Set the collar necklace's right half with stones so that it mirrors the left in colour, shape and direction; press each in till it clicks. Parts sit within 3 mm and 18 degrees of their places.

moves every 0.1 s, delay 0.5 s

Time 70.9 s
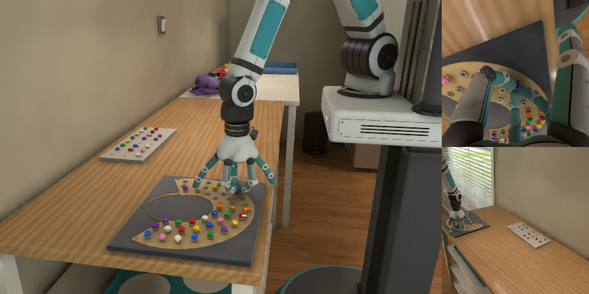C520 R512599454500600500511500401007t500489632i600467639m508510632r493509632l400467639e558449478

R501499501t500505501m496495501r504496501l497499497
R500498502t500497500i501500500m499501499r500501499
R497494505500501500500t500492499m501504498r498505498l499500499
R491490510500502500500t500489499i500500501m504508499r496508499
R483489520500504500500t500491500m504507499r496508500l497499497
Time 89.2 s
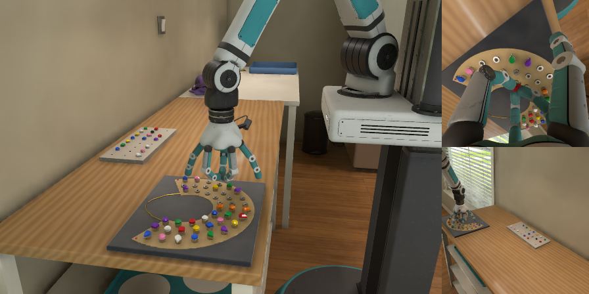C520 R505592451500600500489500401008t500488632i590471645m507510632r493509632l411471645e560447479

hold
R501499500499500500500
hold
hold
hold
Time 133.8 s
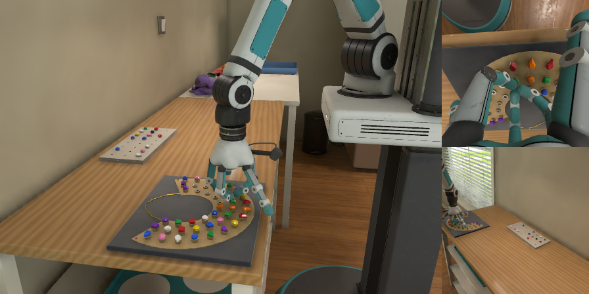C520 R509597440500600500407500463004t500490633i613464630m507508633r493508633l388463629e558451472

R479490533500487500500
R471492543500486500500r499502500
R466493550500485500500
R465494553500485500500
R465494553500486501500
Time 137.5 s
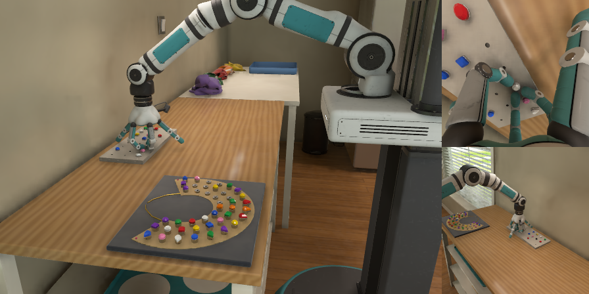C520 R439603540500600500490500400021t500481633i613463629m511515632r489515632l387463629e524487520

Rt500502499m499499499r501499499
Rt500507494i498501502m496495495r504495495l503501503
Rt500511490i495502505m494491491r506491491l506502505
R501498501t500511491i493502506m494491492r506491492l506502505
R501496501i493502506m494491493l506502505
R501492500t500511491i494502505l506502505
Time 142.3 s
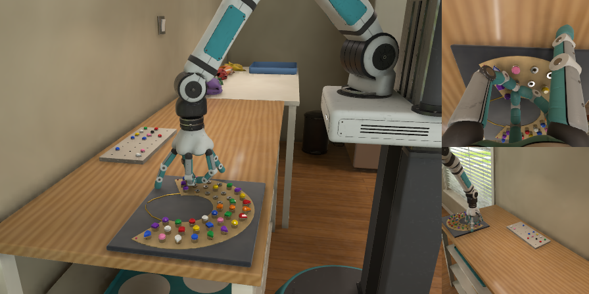C520 R484600465501600500546499411010t500488632i599468641m508511632r493511632l411471645e545457483

Rl493498496
R500501501i505499496r501500500l493497496
R500498501i504499497l492497496
R501495501l494498496
R501491501i504499497
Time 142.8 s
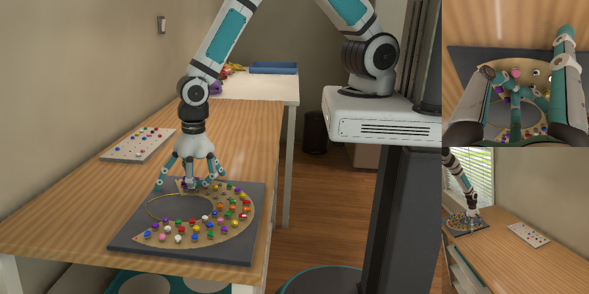C520 R485602465498600499546500411010t500487632i600467640m508511632r492511632l409471644e544458483

R501489501l498499499
R501490501i502499498m499499500r500499499l498499499
R501493500t500501500
R501495500t500500501i508497493m500500501r500499500l488496490
Rt500503501m498498501r502497501l488496490
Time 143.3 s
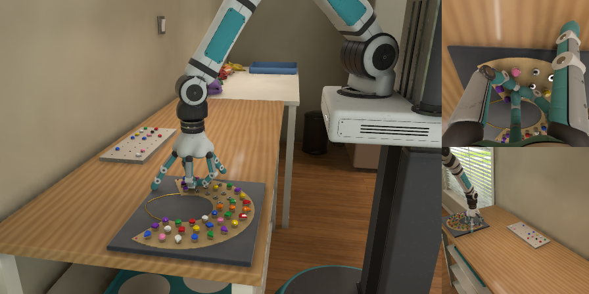C520 R484601465500600500546500411010t500488632i603467637m508511632r493511632l401468640e544457483

Rt500504501m497497501
Rt500505500m497496500r503496500
Rt500505500m496496500r504496500
R501498502t500497500m500501499r501501499
R498493506500502500500t500492500m502504499r498505499
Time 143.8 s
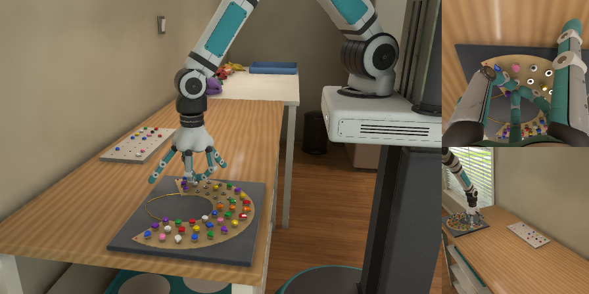C520 R484597465500600500546500411008t500489632i607465634m508510632r493510632l393465634e546456484

R493487512500504500500t500489500m504507499r496508499
R485486522500508500500t500491500m504507499
R478488532500511500500r497504500
R470491542500512500500
R465492549500512500500r499501500
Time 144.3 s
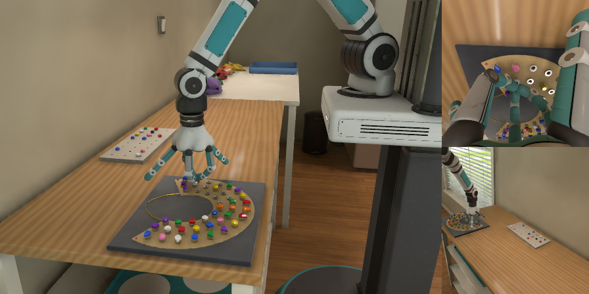C520 R484597465501600500546500411003t500492633i613463629m507508634r493507633l387463629e546455484

R464494552500512501500
R464496553501512501500
R464498552501512500500
R463500552500512500500
R463502552500512501500
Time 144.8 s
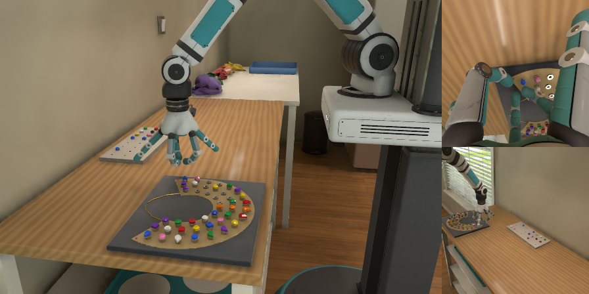C520 R472591481501600499529499404021t500481633i613463629m511515632r489515633l387463629e544456491

R464504551501512501500
R469506545501512501500
R475507537501512501500
R483509525500509501500
R491510514500505501500
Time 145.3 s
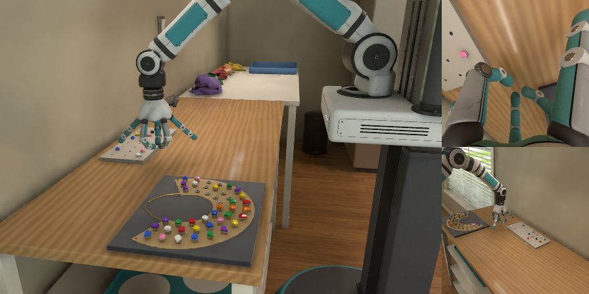C520 R452590510501600499507499400022t500481633i613463629m511515632r489515633l387463629e535465504

R497507506500503501500
R499503503
hold
R500499501501500500500
R501499501
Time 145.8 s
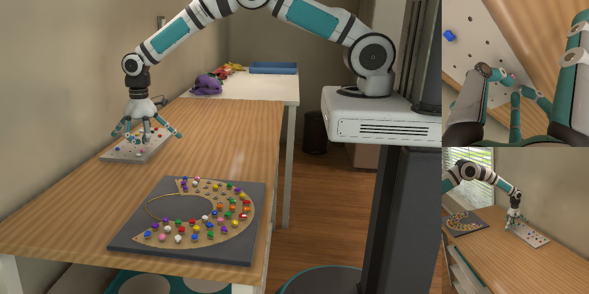C520 R438595529501600499487499401022t500481633i613463629m511515632r489515633l387463629e526480514

R501499501500500500500
hold
hold
hold
R501506500
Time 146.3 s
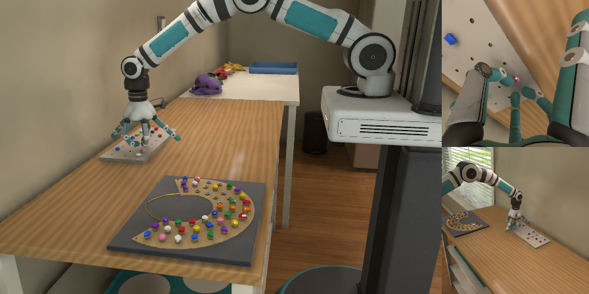C520 R437596530500600500485500401022t500481633i613463629m511515632r489515633l387463629e524483515

R501512499
R501515500
R501513500
R501508501
hold
hold
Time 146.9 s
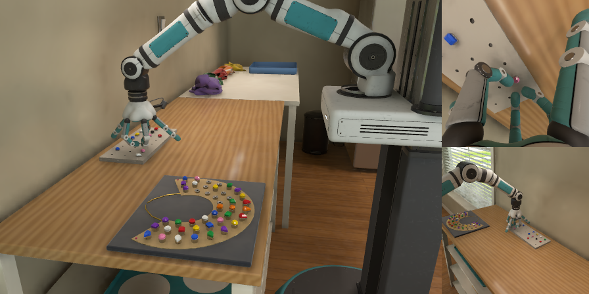C520 R437598530500600500485500401022t500481633i613463629m511515632r489515633l387463629e524484515

Rt500502500m499499500r501498500
Rt500505500m497497500r503496500
Rt500505500r503496500
Rt500505500m497496500r503496499
Rm497496500
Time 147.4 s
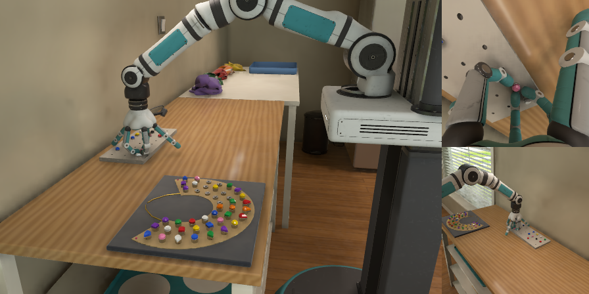C520 R437603530500600500485500401022t500481633i613463629m511515632r489515633l387463629e523487515

Rt500505496i499500501m497496497r503496496l502501502
R502499500t500510491i496501504m495492492r506492492l506502505
R502498500t500511490i493503506m494491491r507491492
R501495500t500510492i493503506m495493493r506492493l506502505
R501492501t500509492i494502505l506502505
R501490501i494502505l506502505
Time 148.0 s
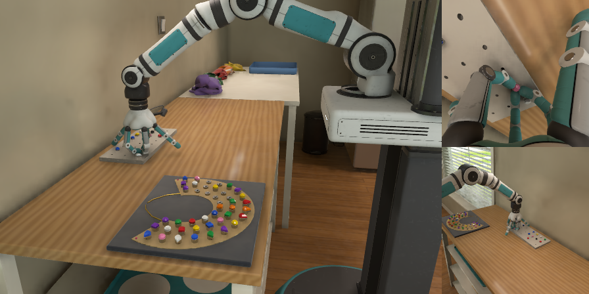C520 R437603530500600500485500401011t500487633i613463629m508512633r492511633l387463629e523487515

R501486501i494502504r506493494l506502504
R501484500i496501503l506502504
R501489500i497501502l506502504
Ri497501502l507502504
Ri499500501
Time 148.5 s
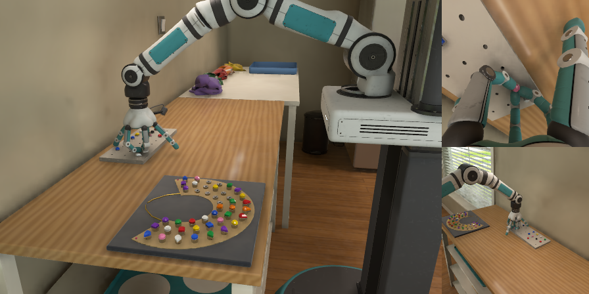C520 R437601530500600500485500401010t500488632i605466637m508511632r492510632l396466636e523485515

Ri499500501l504501502
R502497500l504501502
R505494496500503500500i501500499
R510490490500506500500
R518490480500509500500
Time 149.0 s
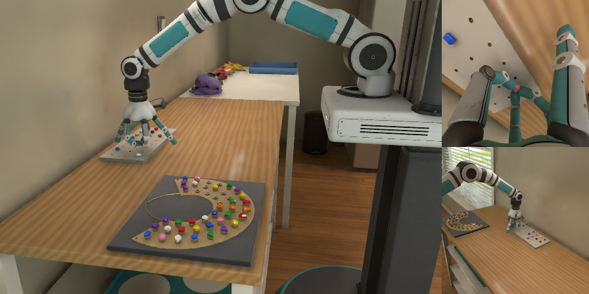C520 R437596530500600500485500401010t500488632i598468641m508511632r492510632l405469643e524483515

R526490470500512500500
R535492461500514500500
R540493455500514500500
R542494452499514500500
R542494452499514500500
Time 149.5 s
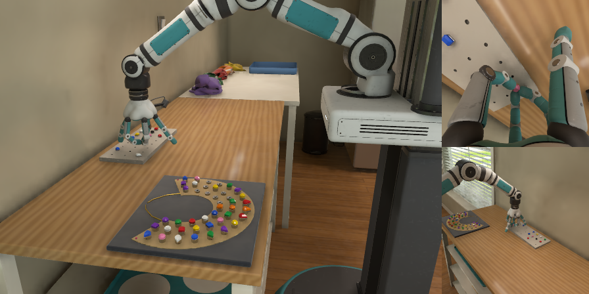C520 R440594527500600500479500402010t500488632i596469643m508511632r492510632l410470645e527477512

R542496453500514499500
R542497452500514499500
R542498452499514499500
R543499452499514500500
R543501452499514500500
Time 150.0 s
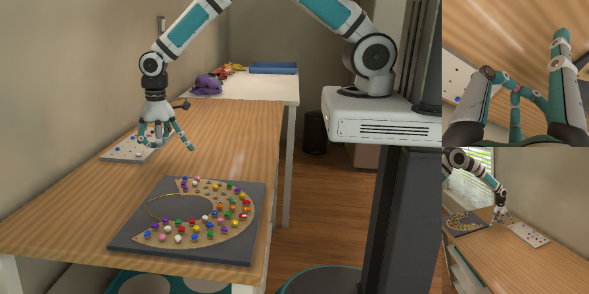C520 R457591506500600500457500410010t500488632i595469643m508511632r492510632l410470645e536463503

R542502452499514499500
R542502453499514499500
R541503454499514500500
R537504459500514500500
R530506466500513499500
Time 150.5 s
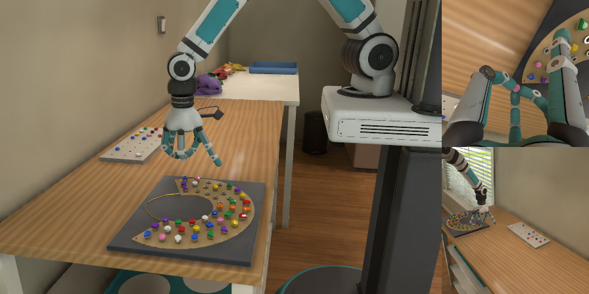C520 R482590477499600500433500426010t500488632i595469643m508511632r492510632l410470645e551451489

R520507477499510499500
R511507488499506500500
R505505495499503500500
R503502498
R502500499499501500500
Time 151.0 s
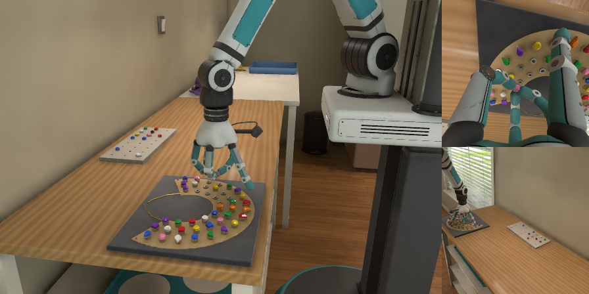C520 R503592453499600501416500446010t500488632i595469643m508511632r492510632l410470645e559448478

hold
hold
hold
Rm494492492l501501500
hold
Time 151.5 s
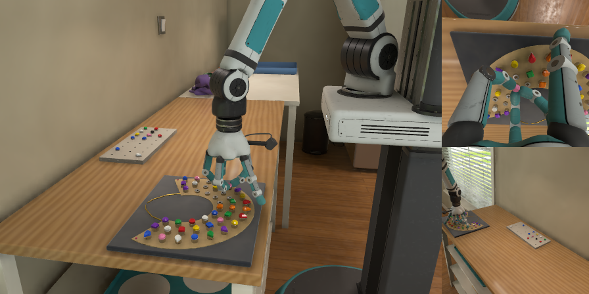C520 R507595447500600500412500453010t500488632i595469643m508511632r492510632l410470645e558449476

hold
R501506501t500507494m496494494r504495496
R501513501t500505496m497496495r503497497
R501513501t500503497m497497496r503498498
R501508501t500502498m498498498r502499499
R501506501t500502499r501499500
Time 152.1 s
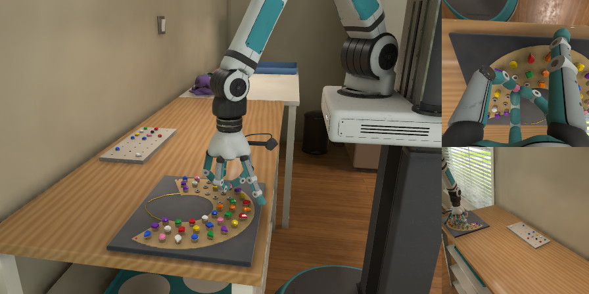C520 R507595447500600499411500454010t500488632i595469643m508511632r492510632l411471645e558449476

R502506501t500501499m498499499r501500500l499500500
R502506501i506498496m499499499l498499499
R502507502t500501499i507497495l496499499
R501507502i507497495l495498498
Ri506498496l494498497
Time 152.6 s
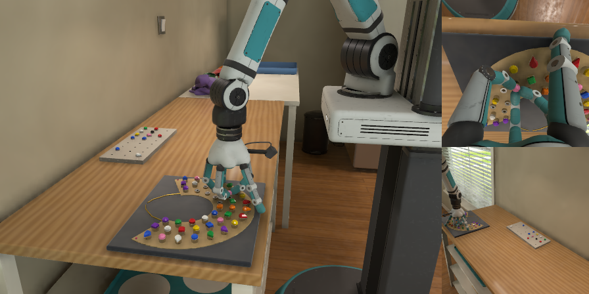C520 R507601447500600500411500454010t500488632i595469643m508512631r492510632l410471645e555452474

R502502502m500499500r501499499l494498496
R502499502i504499497l493498496
R502496502l492498496
R501492501i502499498
R501490501l498499498
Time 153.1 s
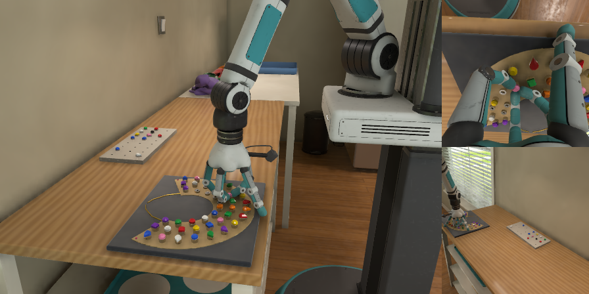C520 R507602447499600503411500454011t500487632i601467639m508512631r492511632l408470644e554453473

R501490501l499499499
R501492500i499501501
R501495500
hold
hold
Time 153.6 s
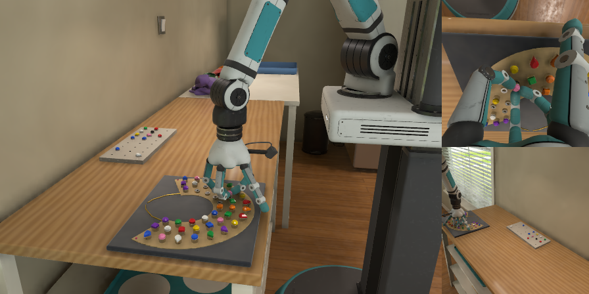C520 R507600447500600500411500454011t500487632i605466636m509512632r492511632l400468640e555452474

hold
R501502501
R501505501
R501506501
R500505500
R500503500
R501503501
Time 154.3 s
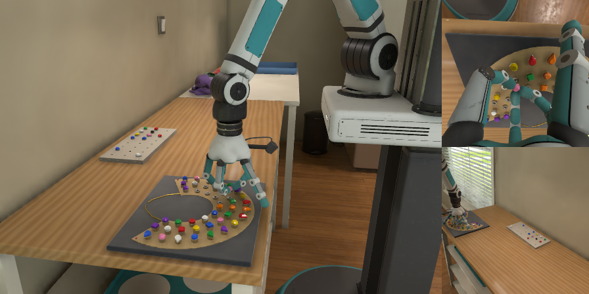C520 R507597447500600499411500454011t500487632i604467637m509512632r492511632l399467639e557450475

R502502501t500501500m498499499l499500500
R501502501
hold
Rr501500500l499500499
Rl498499498
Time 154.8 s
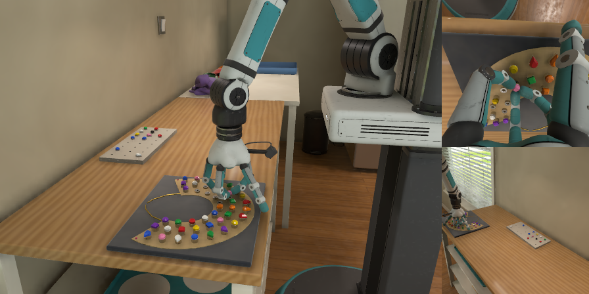C520 R507600447500600499411500454011t500487632i604467637m509512632r492511632l399467639e555452474

hold
Rm499499499l501500500
R501501501
R501503501
R501504500
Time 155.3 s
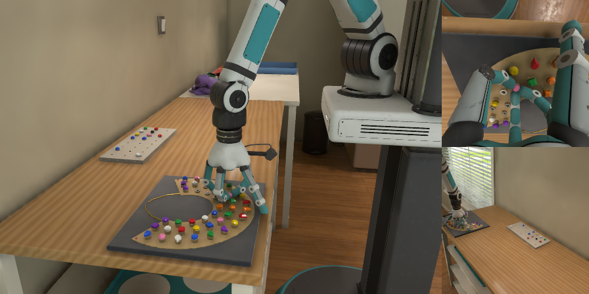C520 R507601447500600499411500454011t500487632i604467637m508512632r492511633l398467638e555452474

R501504500
R501503501
hold
R501498501
R501494501
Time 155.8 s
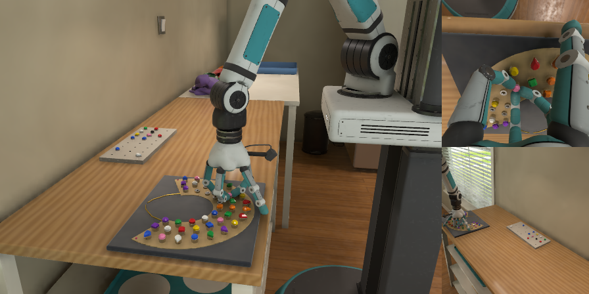C520 R507602447500600499411500454011t500487632i604467637m508512631r492511633l398467638e554453474

R501492501
R501490501t500502499r501498499
R501490501m500499500
R501491500t500501499r501498499
R501493500t500500501i509497492m501500502r501499501l489497492
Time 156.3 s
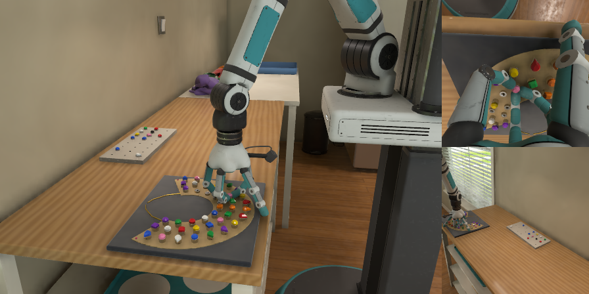C520 R507602447500600500411500454011t500487632i604467637m508512631r492511633l398467637e554453474

R501495500t500504501m498498501r503497500
Rm497497501r503496500
R501499501t500505500m497496500r503495500
Rt500505500m496496500r504495502
Rm495495500r504496501
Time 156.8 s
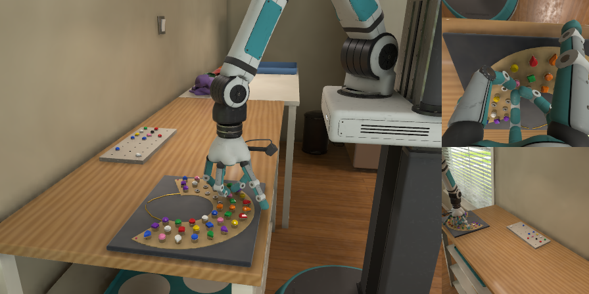C520 R507598447500600499411500454009t500488632i604467637m508511631r493510632l398467638e557450475

R500498502t500498500m498500499r500502498
R496494505t500494498m501503497r498505496
R491490510t500491498m503507498r496508497
R481490519t500490500m504508499r495509500
R471491529500501500500t500493500r497506500
